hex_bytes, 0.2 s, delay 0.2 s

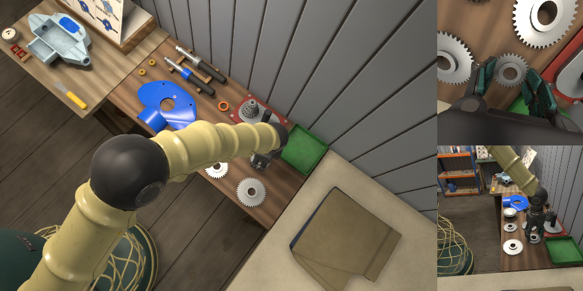R 160 993 268, 0 100 0, 41 0 91, 62. Camera 1030, 0 95 30, 100 0 0

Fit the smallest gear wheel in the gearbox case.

8097F9811800800800725
